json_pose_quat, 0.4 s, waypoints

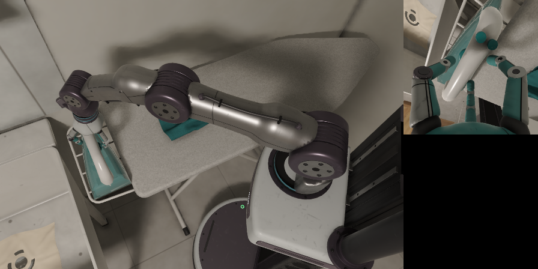R 597 14 993, 12 0 -99, -70 -71 -9, 57, tips 0 -34 123, 31 18 123, -31 18 123. Camera 222 346 1782, 10 -49 -87, -95 -30 6
{"arm": {"position": [0.597, 0.014, 0.993], "rotation": [0.024, -0.923, 0.381, -0.056], "gripper": 0.057, "thumb": [0.000, -0.034, 0.123], "index": [0.031, 0.018, 0.123], "middle": [-0.031, 0.018, 0.123]}}

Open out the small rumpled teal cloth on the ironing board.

{"arm": {"position": [0.573, -0.007, 1.047], "rotation": [0.017, -0.948, 0.313, -0.052], "gripper": 0.037, "thumb": [0.000, -0.024, 0.122], "index": [0.020, 0.011, 0.122], "middle": [-0.019, 0.012, 0.122]}}
